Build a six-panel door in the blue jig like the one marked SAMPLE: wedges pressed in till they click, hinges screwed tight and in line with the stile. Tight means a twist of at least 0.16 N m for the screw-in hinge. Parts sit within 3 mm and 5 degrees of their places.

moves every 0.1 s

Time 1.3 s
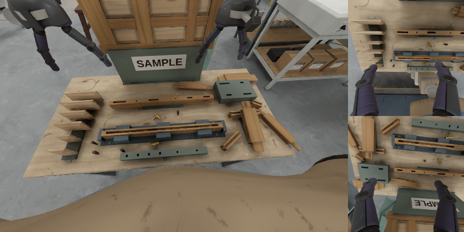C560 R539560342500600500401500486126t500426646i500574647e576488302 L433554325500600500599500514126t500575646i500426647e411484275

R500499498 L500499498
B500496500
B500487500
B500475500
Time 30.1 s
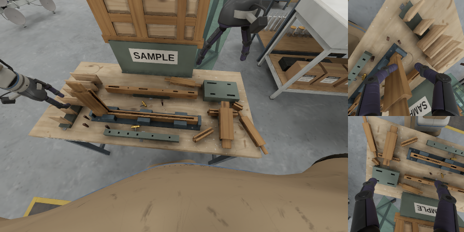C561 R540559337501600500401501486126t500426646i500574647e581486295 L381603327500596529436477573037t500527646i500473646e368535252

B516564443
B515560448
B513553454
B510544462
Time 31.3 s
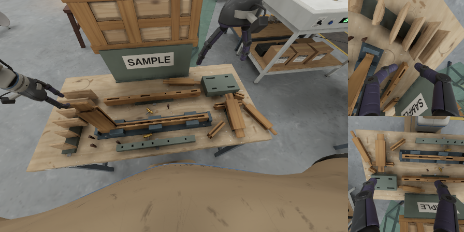C561 R540559337501600500401501486126t500426646i500574647e581486295 L381603327500596529436477573037t500527646i500473646e367535251

hold
hold
R501503494 L497514490493511505500e514497527
L492529483486521510500e519494537
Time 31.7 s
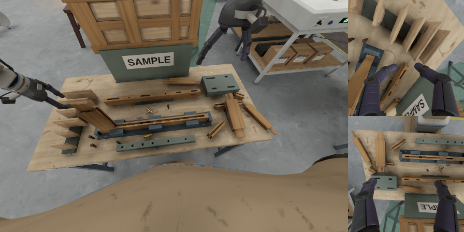C561 R540559337500600500401500486126t500426646i500574647e581486295 L381606326499597526441479578037t500527646i500473646e368535252

L487535481483526512500e524493542
L486533481483527512500e528493542
L488529482484525509500e530496543
L491524483486520507500e530503540
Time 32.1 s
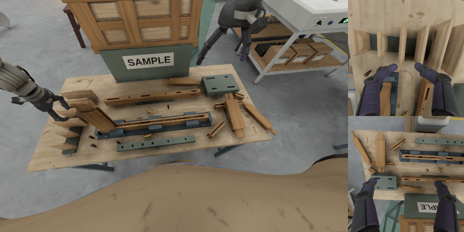C561 R540559336501600500401501486126t500426646i500574647e581486295 L374620318490599504476494597037t500527646i500473646e373531261

L496514488491512504500e526506532
L500506492
hold
hold
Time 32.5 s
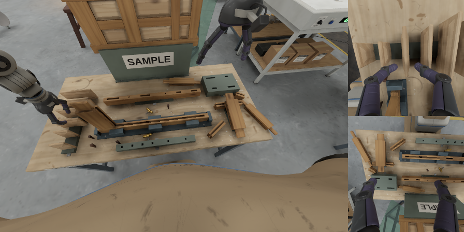C561 R540558336501600500401501486126t500426646i500574647e581486294 L372622316486599498487500599037t500527646i500473646e376530264

hold
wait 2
L504501496
hold
hold
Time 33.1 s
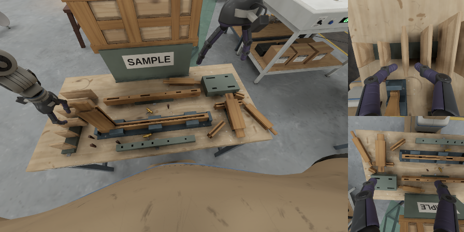C561 R540559336501600500401500486126t500426646i500574647e581486294 L372623317486599498486500599037t500527646i500473646e376531265

hold
L501509494
L500518493
L500521493
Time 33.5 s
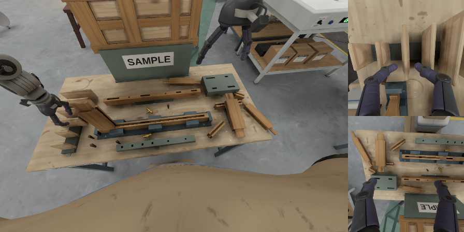C561 R540558336501600500401500486126t500426646i500574647e581486294 L372627316487599498487501599037t500527646i500473646e376532265

L500518494
L500516495
L500514494t500496500i500505500
L501508495500501500500
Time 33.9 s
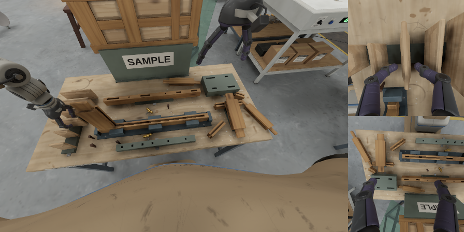C561 R540558336501600500401500486126t500426646i500574647e581486294 L371633316487599498487501599034t500526646i500475647e377536266

Lt500496500
L503500495t500496500i500505500
Lt500496500i500505500
Lt500496500i500505500
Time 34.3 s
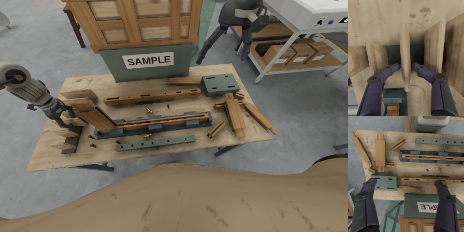C561 R540558336501600500401500486126t500426646i500574647e581486294 L371634316486599498487500599023t500520646i500481646e377536266

Lt500496500i500505500
Lt500496500i500505500
Lt500496500i500505500
Lt500496499i500507498
Lt500486494i500522490
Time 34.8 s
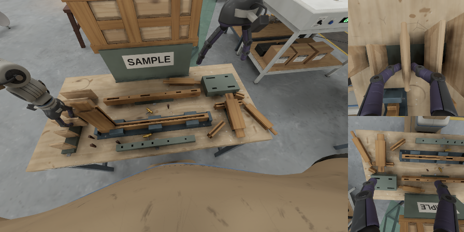C561 R540559336501600500401500486126t500426646i500574647e581486294 L371634316486599498487500599016t500517646i500484647e377536266

Lt500477488i500534480
L504498495t500474486i500537477
L505484495t500474487i500538477
L508469496
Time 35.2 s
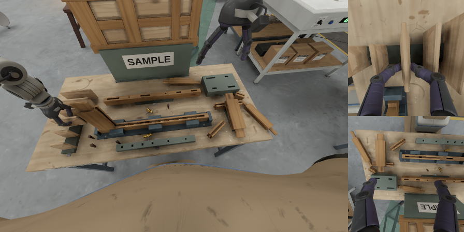C561 R540558336501600500401501486126t500426646i500574647e581486294 L371629316486599498487500599013t500515645i500486646e376535265

L517456499499500500500e517478520
L527449503e524470525
L538449507e533463530
L546451508e540464533
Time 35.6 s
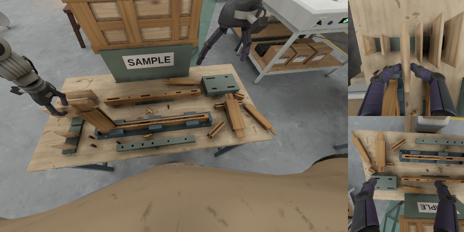C561 R540559336501600500401501486126t500426646i500574647e582486295 L380610321486599499485499599013t500515645i500486646e379522267

L549454507e545468533
L551456506e549469531
L553458502e552469528
L554459498e552471524
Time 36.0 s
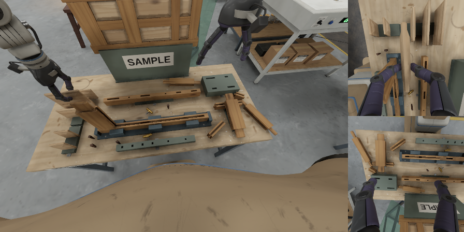C561 R540559336501600500401501486126t500426646i500574647e581486294 L399591326486599499486499599013t500515645i500486646e391505272

L554462493e551474519
L557463489e552475515
L556467484e549479511
L555468480e549480508
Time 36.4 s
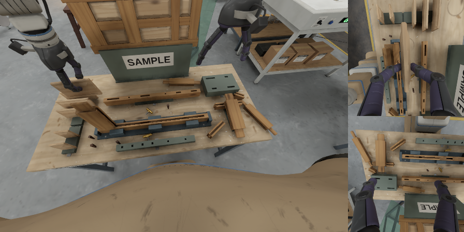C561 R540559336501600500401500486126t500426646i500574647e581486294 L421575324486599499486499599013t500515645i500486646e405492272

L556470478e549483506
L556473479e550485504
L557486479499499499500e547494508
L554504480
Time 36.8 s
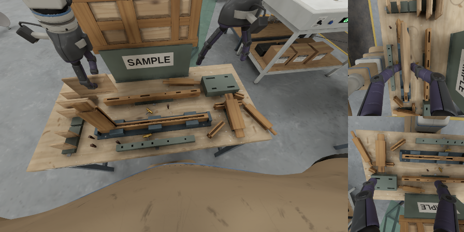C561 R539559336500600500401500486126t500426646i500574647e581486295 L443565317485599499486499599013t500515645i500486646e419481269

L538532484
L519554491
L506566495
L501567496
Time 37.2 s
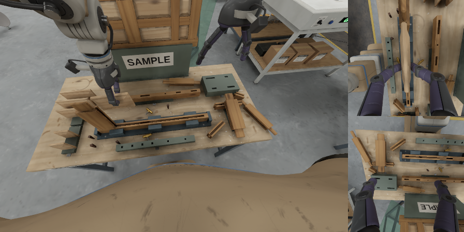C561 R539559337500600500401500486126t500426646i500574647e581486294 L451586315486599498486500599013t500515645i500486646e422491278

L500565496
L500563496
L499555497501500500500
L499546497
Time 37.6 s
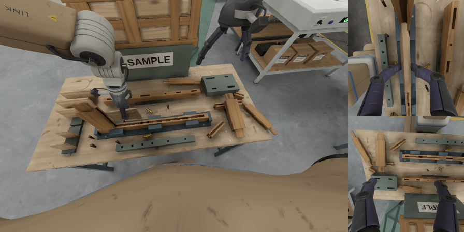C561 R539559336500600500401500486126t500426646i500574647e581486294 L451610315486599498486500599013t500515645i500486646e423506287

L499535497
L499526496
L499513497
L499505497
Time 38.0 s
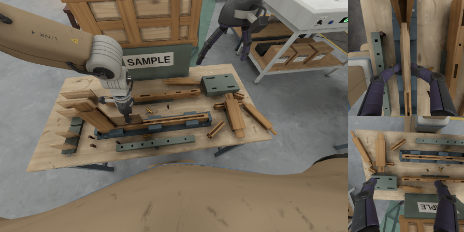C561 R539559336500600500401500486126t500426646i500574647e581486294 L451619315486599498486500599013t500515645i500486646e424514290

hold
L500501496
L499501496
L495504496499500503500
L491507495497500506500e512520506
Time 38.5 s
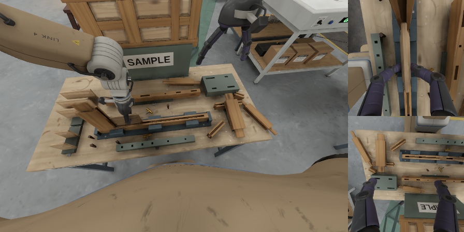C561 R539559336500600500401500486126t500426646i500574647e581486294 L449620315483599497487500599013t500515645i500486646e424515290

L491507494
L492505494
L492503495
L493503496500500501500
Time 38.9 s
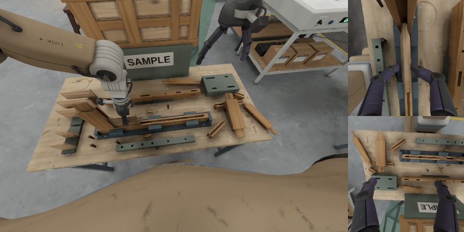C561 R539559336500600500401500486126t500426646i500574647e581486294 L446621314481598496487502599013t500515645i500486646e423518291

L495505496
L498507496
L500507496
L500507496
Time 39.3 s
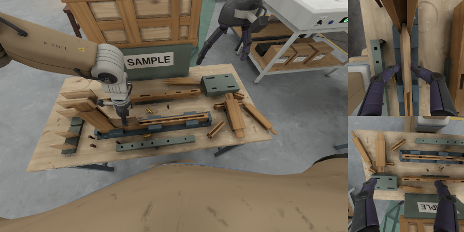C561 R539559336500600500401500486126t500426646i500574647e581486294 L445624314480598496487502599013t500515645i500486646e423519291

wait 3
Lt500481491i500530484
Lt500493498i500511496
Lt500501500i500499500
Lt500503500i500497500
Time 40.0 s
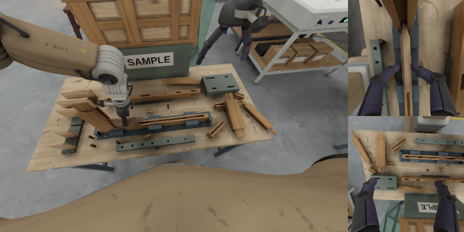C561 R539559336500600500401500486126t500426646i500574647e581486294 L445624314480598496487501599017t500517646i500484646e423520291

Lt500505500i500495500
Lt500510500i500489500
Lt500510500
Lt500505500i500493500
